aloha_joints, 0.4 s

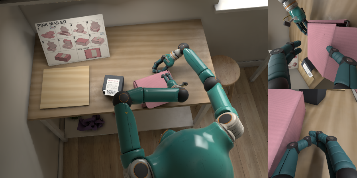R joints 68 37 -20 45 99 -85 4, 623 -165 831, 1 82 -57, 100 -2 0, 0, tips 0 2 141, 12 -2 144, -12 -1 143. L joints 118 17 -84 104 52 -91 108, 462 -145 959, 69 -9 -71, -71 9 -70, 70, tips 0 49 145, 12 -38 146, -12 -39 147. Torso joints 436. Base. Camera -83 288 2286, 40 -17 -90, -44 -90 -3
[2.060, 0.288, -1.473, 1.809, 0.915, -1.584, 1.892, 0.56, 0.000, 0.049, 0.145, 0.012, -0.038, 0.146, -0.012, -0.039, 0.147, 1.185, 0.648, -0.347, 0.789, 1.725, -1.488, 0.066, 0.00, 0.000, 0.002, 0.141, 0.012, -0.002, 0.144, -0.012, -0.001, 0.143, 0.436, 0.000, 0.000, 0.000]

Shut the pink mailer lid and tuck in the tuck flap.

[2.060, 0.288, -1.480, 1.807, 0.900, -1.583, 1.896, 0.40, 0.000, 0.034, 0.146, 0.012, -0.039, 0.146, -0.012, -0.039, 0.147, 1.182, 0.648, -0.347, 0.795, 1.725, -1.486, 0.068, 0.00, 0.000, 0.023, 0.125, 0.012, -0.020, 0.133, -0.012, -0.018, 0.133, 0.436, 0.000, 0.000, 0.000]
